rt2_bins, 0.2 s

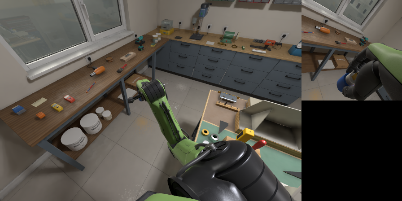R 519 -249 383, 28 -9 -96, 91 -29 29, 27, tips 15 24 124, 24 66 126, 7 66 125, -10 43 56. Base. Head -33 46. Camera 117 -44 805, 58 -38 -72, -55 -84 0

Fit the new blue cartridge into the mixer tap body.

0 128 128 128 128 128 128 222 128 128 128 128 128 128 128 128 128 128 128 128 128 128 109 128 128
